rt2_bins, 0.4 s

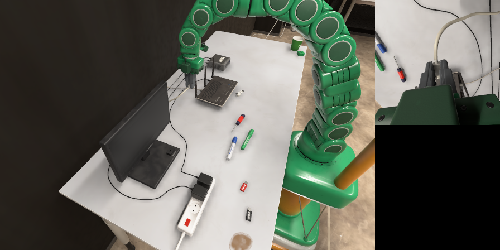R 647 120 252, 0 0 -100, 100 -9 0, 12. Camera 328 800 764, 31 -63 -71, -90 -44 0

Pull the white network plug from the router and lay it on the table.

0 122 128 133 128 128 128 255
